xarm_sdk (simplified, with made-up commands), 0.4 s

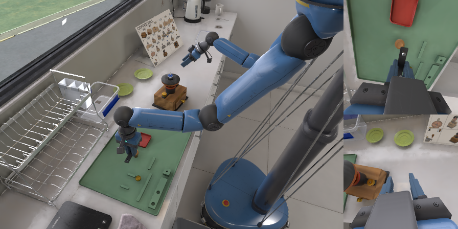R 640 -167 1024, 62 23 -75, 36 -93 0, 44. L 523 484 953, 0 0 -100, -97 -23 0, 17. Base. Camera 91 845 1737, 37 -59 -71, -84 -54 1
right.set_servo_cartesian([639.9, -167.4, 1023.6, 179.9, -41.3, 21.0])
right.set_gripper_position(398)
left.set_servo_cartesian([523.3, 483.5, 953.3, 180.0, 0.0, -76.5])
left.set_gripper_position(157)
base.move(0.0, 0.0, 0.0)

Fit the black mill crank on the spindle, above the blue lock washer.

right.set_servo_cartesian([639.6, -167.4, 1023.9, 179.9, -41.4, 21.0])
left.set_servo_cartesian([560.7, 403.4, 976.5, 180.1, -0.2, -75.0])
left.set_gripper_position(0)
